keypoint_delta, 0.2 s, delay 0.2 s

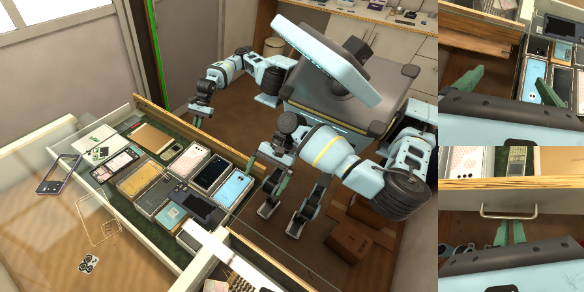R -92 765 812, -24 80 -55, -92 0 39, 11. L 160 635 432, -35 82 -45, -79 0 61, 110. Camera 793, 2 73 68, 100 -3 0

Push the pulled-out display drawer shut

R478502467493498499494498502 L500500500
